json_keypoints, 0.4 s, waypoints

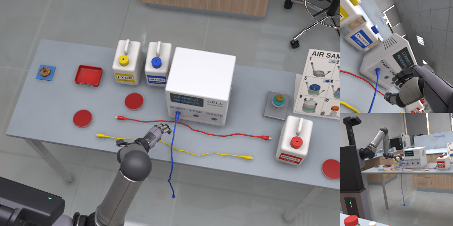R 458 -349 986, 28 -41 -87, 65 -58 49, 30, tips 13 18 104, 18 61 105, 3 61 105, -10 61 102. Base. Camera -174 -448 2538, 42 4 -91, -3 -100 -6
{"arm": {"points": [424.3, -299.1, 1090.0, 441.6, -334.3, 973.9, 474.5, -363.4, 998.5], "thumb": [12.9, 18.1, 104.3], "index": [17.7, 61.0, 105.1], "middle": [3.0, 61.0, 105.4], "ring": [-10.2, 61.0, 102.0]}, "base": [0.0, 0.0, 0.000]}

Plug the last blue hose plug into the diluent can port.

{"arm": {"points": [376.0, -390.4, 1082.9, 414.0, -449.5, 982.4, 453.2, -455.7, 1013.4], "thumb": [12.8, 18.2, 104.3], "index": [17.7, 60.8, 105.0], "middle": [3.0, 61.3, 105.2]}, "base": [-0.1, 0.0, 0.000]}
